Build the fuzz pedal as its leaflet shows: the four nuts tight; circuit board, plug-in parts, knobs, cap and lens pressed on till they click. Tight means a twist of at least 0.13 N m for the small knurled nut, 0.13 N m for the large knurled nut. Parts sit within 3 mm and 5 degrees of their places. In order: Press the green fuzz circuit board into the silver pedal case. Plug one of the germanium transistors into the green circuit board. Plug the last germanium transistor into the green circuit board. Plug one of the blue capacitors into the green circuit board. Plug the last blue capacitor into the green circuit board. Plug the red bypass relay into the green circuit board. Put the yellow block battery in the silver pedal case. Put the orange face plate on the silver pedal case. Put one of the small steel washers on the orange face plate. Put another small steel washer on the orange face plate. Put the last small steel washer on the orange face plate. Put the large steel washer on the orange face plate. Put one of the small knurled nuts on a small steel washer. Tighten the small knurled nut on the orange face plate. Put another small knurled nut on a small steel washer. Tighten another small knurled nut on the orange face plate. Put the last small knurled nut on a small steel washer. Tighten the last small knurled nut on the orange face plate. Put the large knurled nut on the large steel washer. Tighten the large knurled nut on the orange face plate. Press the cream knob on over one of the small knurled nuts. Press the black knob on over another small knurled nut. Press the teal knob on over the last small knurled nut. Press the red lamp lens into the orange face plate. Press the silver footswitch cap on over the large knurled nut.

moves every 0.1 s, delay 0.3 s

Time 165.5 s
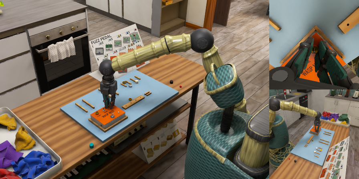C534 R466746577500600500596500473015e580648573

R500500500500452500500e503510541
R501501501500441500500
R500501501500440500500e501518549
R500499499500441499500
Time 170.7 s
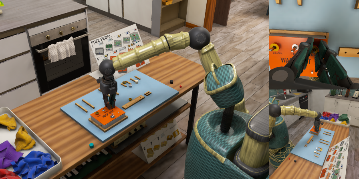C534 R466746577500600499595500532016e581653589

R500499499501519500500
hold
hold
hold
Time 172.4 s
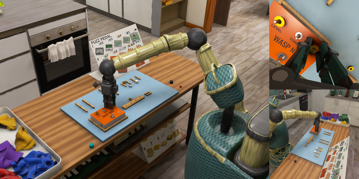C534 R467746577500600501524499597022e580661606

R500501500500443500500e493527526
R500500499500443500500
R500500500500444500500e492527522
R500500500500444500500
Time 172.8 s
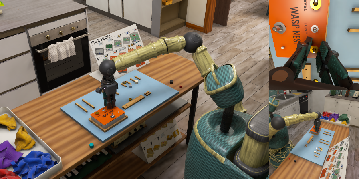C534 R467746577500600500432499573022e577675622

R500501500500443499500e492526517
R500500500500444500500
R499500500500446500500e492524514
R500500500500446500500
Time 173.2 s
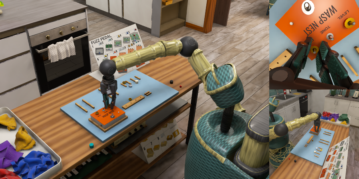C534 R467746577500600500400500509022e575684629

R500501499500445500500e492524511
R500500499500445500500
R500500500501446500500e492522508
R500500500501446500500
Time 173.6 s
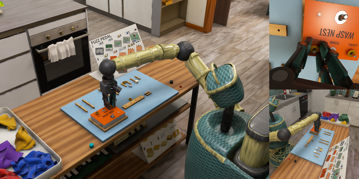C534 R466746577500600500433500426022e571696636

R500501499500446500500e492521507
R500500499500449499487
R500501500500465499500e495514504
R500500500500487500500
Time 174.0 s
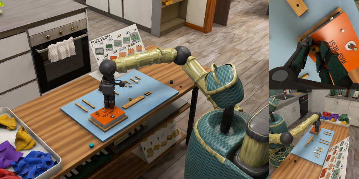C534 R466746577499600500507500400022e568705640

R500500500500517500500
R500500500500541500500e505485496
R500500500500553500500
R500500500500555500500e507480493
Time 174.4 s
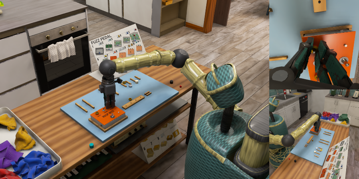C534 R466746577500600500534500406015e566709640

R500500500500555500500e507481492
R500500500500555500500e507479491
R500500500501555500500e507478490
R500500500501554500500
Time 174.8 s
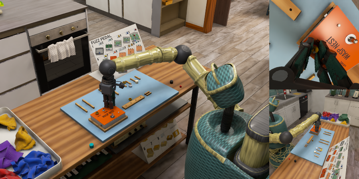C534 R466746577500600499450499413015e570699637

R500500500500554500500e507476487
R500500500500555500500e507477486
R501500500500555500500
R501500500501555500500e506475483
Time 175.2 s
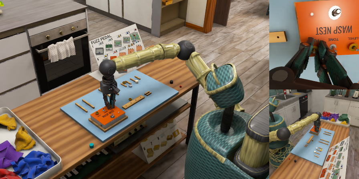C534 R466746577500600500406500467015e572692634

R500500500501557499500
R500500500500557499500e505475478
R500500500500557500500
R500500500500558500500e506474474
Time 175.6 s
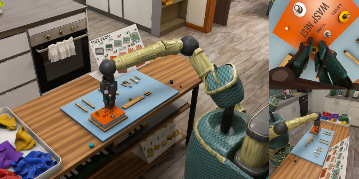C534 R466746577500600500417500556015e576679626

R500500500501559500500e505474472
R500500500501560499500
R500500500501560499500e504474465
R500500499501560500500
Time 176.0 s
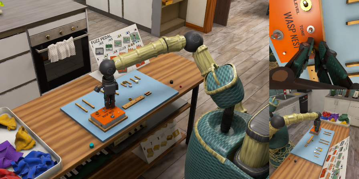C534 R466746577500600500489500599015e579668615

R500500500501561500500e503476460
R500499499501560500500
R500499500501560500500e500480455
R500499499501559499500
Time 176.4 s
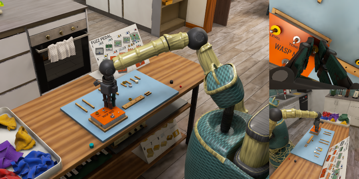C534 R466746577500600499563500578015e580660603

R500499500500558500500
R500499500501542500500
R500499500501518500500e499496485
hold
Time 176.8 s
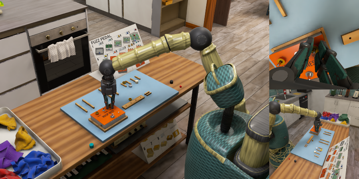C534 R466746577500600499599500489015e580650580

R501499500500500500500
R501499500500500500514
R500499500500499500507
R500499500500497500500
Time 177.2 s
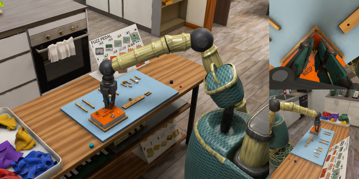C534 R466746577500600500596500473015e580649576

R500500499500481500500
R501501500500458500500e502510535
R500501501500444500500
R500500500500441500500e501518547
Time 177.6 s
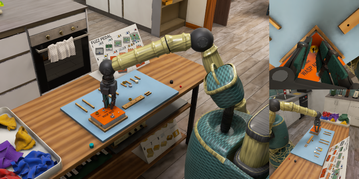C534 R466746577500600500599500485022e580649578

R500499499500441500500
R500500500500440500500e498523543
R499501500500441500500
R500500500500441499500e495525537
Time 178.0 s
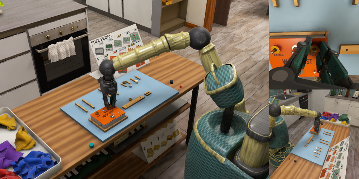C534 R467746577500600500576500565022e581656597

R500500500500441499500
R500501500500441500500e494527532
R500501499500442500500
R500500500500443500500e494527526
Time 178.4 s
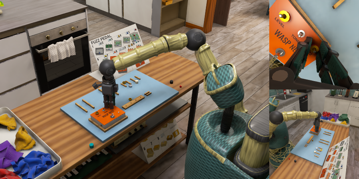C534 R467746577500600500497500600022e579667613

R500500500500443500500
R500500500500444500500e493527522
R500500499500443500500
R499501500500443499500e491526517
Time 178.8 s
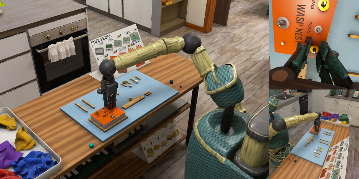C534 R466746577500600500422500563022e577678625

R499500500500444499500
R500500500500445500500e493524514
R501500499500445500500
R501501500500446500500e493523511
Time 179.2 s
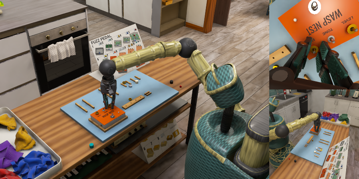C534 R466746577500600500400500494022e574687631

R500500499500446500500
R500501500500447500500e492522509
R500500499500446500500
R500501500500446500500e491522507
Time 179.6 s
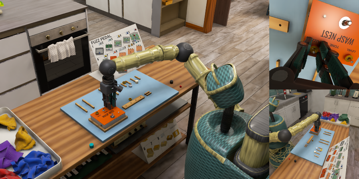C534 R467746577500600500444500417022e570698637

R500500500500446500487
R499501500500459500500e494516504
R500500499500481500500
R500500499500508500500
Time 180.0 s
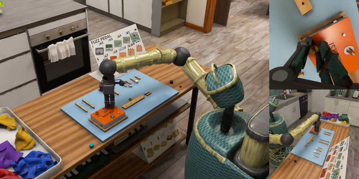C534 R467746577500600500511500401021e568705640

R500500499500535500500e504487496
R500500499500550500500e505483495
R500500499500554500500
R500500499500555500500e507479492
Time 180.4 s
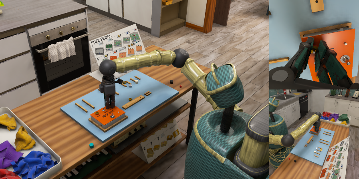C534 R466746577500600500515500401015e567707640

R500500499500554500500e506482492
R500500500500555500500
R500500500500554500500e507478490
R500500500500555500500
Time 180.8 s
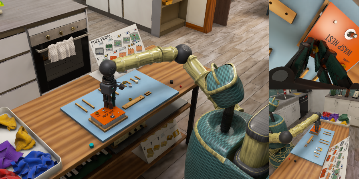C534 R466746577500600500438500421015e570698637

R500500500500554500500e506478487
R500500499500554500500
R500500499500555500500e506476484
R500500499501556499500
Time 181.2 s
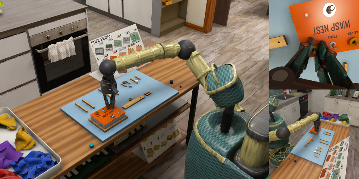C534 R466746577500600500402499481015e573691633

R500500500500557499500e506475480
R500500500500557500500e506476479
R500500500501557500500
R500499500501557500500e505474473
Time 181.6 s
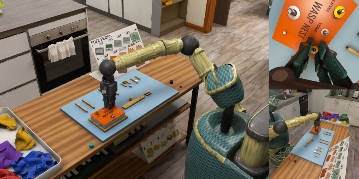C534 R466746577500600500426500568015e576678625

R500500499501557500500
R500500500500559500500e504475469
R500500499500560500500
R500500500500560500500e503476462
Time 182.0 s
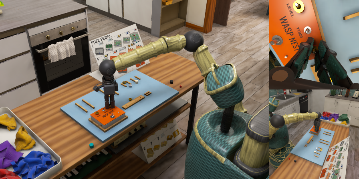C534 R466746577500600500492500600015e578670617

R500499500501560499500
R500499500501560499500e500479457
R500499500501561500500
R500499500501561500500e499482453
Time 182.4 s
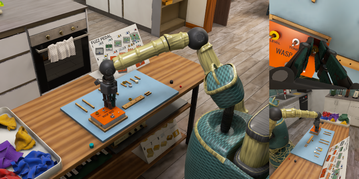C534 R466746577500600499579500561016e580657598

R500499500501551500500
R500499500501529500500
R500499500500510500500
hold
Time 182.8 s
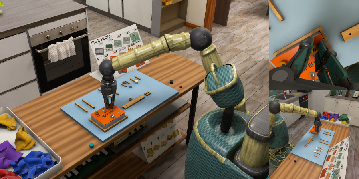C534 R466746577500600500598500482015e580650580

hold
R500499499500501500514
R500499499500501500507
hold
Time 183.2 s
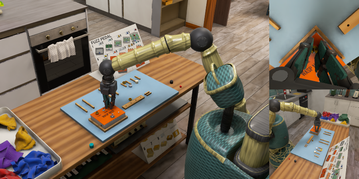C534 R466746577500600500597500474015e580649578

hold
R500496500
R500486500
R503476503500498500511
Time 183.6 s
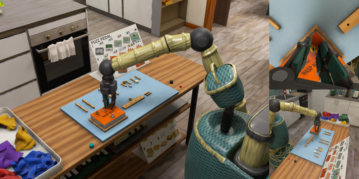C534 R466746577500600500597500474022e580649577

R509471512500492500500e516496512
R515477523500481500500e521498528
R523496533500467500500e525504546
R527514538500456500500e526511558
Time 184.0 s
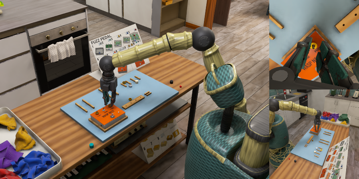C534 R467739578500600500597500476026e582648577

R528519538500451500500e526516562
R526517535500452500500e524519558
R524516533500456499500e523521551
R522516531500462499500e521521544
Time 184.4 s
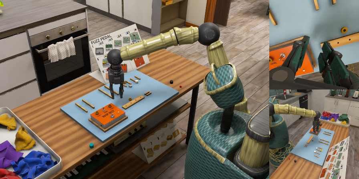C534 R479740594500600500593500538033e595651602

R519513527500471500500e518517535
R515511519501481500500e514512524
R509511511501489500500
R504510505500495499500
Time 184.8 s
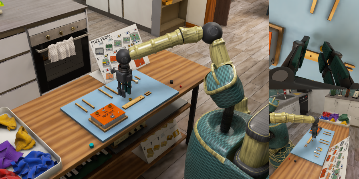C534 R488746608500600499558501581033e604660621

R501504501500498499500
hold
hold
hold
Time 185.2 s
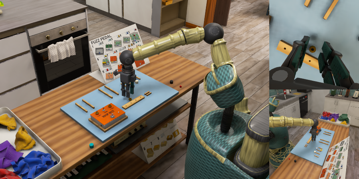C534 R490750611500600500549500587033e606662625

R500509500500500500493
R500518499
R500519500
R500513500
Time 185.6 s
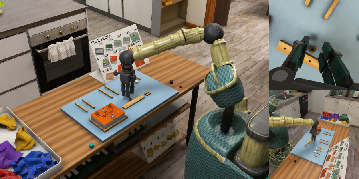C534 R491751611500600500549500587029e605662625

R500506500
R500502499
hold
R500499500500500501474
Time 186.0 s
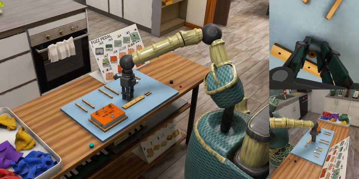C534 R490757611501600500549500587026e604663626

R500500500
hold
hold
hold
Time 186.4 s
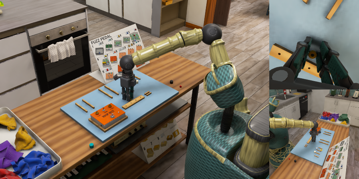C534 R490757611500600500549500587019e604663626

hold
R500487499e502499500
R498473497500499500500e505496497
R494461490500490500500e502495495
R489460481500478499500e495499496
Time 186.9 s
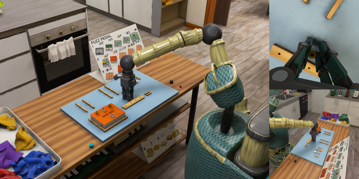C534 R490756610500600500549500587019e605663626

R483468473500463499500e485506501
R480480468500452500500e477514506
R478491466500447500500e473519508
R479498466500446500500e470522509
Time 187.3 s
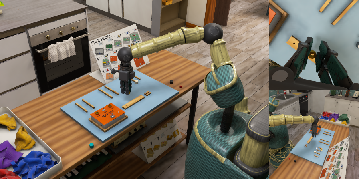C534 R486740603500600500519500598019e603663625

R480501467500445500500e470522508
R481501469500446500500e471522506
R481501469500446500500e469523504
R480501469500446500500e468523502
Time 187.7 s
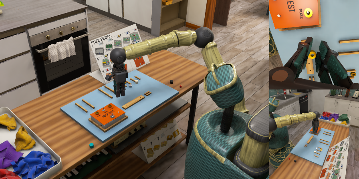C534 R478737589500600501443500582019e591671628

R479501467499446500500e466522497
R478501465499448500500e465522493
R480501466500456500500e468518490
R482501471500467500500e473513489
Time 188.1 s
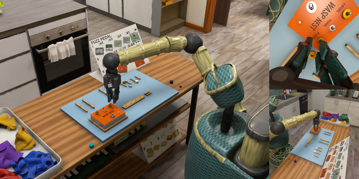C534 R469737576500600500401500516019e577681628

R488504480500479501500e481510492
R493507489500489501500
R498505495
R500501498500499500500
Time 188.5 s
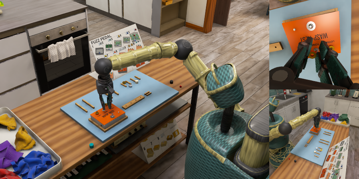C534 R462738563500600500406500465019e565687624

hold
hold
R499500505
R498500508
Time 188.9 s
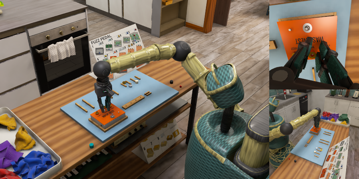C534 R461739562500600500408500461019e564688623

R498500509
R498500506
R499502503
R499505501
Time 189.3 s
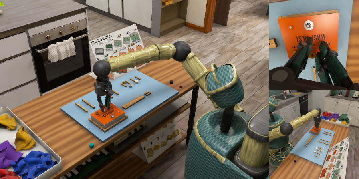C534 R461740564500600500408500461019e565688624

R499508501
R500510500
R500511500e498507505
R500510500
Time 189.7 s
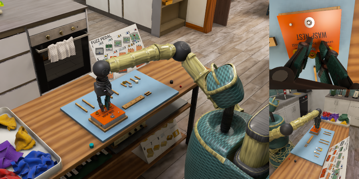C534 R460742566500600500408500461019e565689625

R500507500
hold
hold
R500501500500500500514
